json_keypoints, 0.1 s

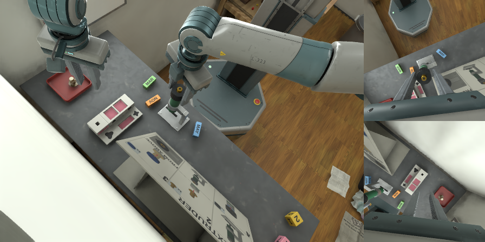R 755 -301 978, 0 0 -100, 41 -91 0, 34. L 600 -106 946, 0 0 -100, 33 95 0, 55. Camera 919 11 1543, -39 -8 -92, -59 78 18
{"right": {"points": [755.3, -301.0, 1097.7, 744.2, -276.4, 977.7, 766.0, -325.4, 977.6]}, "left": {"points": [600.1, -105.9, 1066.1, 612.2, -70.5, 946.1, 587.6, -141.5, 946.2]}}

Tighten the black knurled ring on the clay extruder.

{"right": {"points": [755.4, -300.9, 1097.6, 744.3, -276.4, 977.7, 766.1, -325.3, 977.6]}, "left": {"points": [599.5, -105.7, 1066.0, 589.6, -69.5, 946.0, 608.9, -142.0, 946.0]}}
